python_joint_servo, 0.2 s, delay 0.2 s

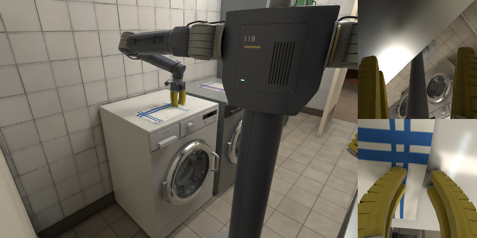R joints 99 95 109 107 -60 -75 -81, -321 -577 858, 0 1 -100, -98 20 0, 37. L joints 99 51 -78 122 -121 128 -118, 465 249 1171, 0 0 -100, 56 -83 0, 110. Camera 789 111 1319, -78 -48 -40, -52 85 -1
right.servo_j([1.727, 1.663, 1.899, 1.864, -1.048, -1.310, -1.421])
right.gripper.move(0.037)
left.servo_j([1.722, 0.886, -1.366, 2.133, -2.114, 2.240, -2.062])
left.gripper.move(0.110)

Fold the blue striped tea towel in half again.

right.servo_j([1.734, 1.652, 1.903, 1.874, -1.043, -1.300, -1.426])
right.gripper.move(0.000)
left.servo_j([1.723, 0.885, -1.367, 2.132, -2.115, 2.241, -2.062])
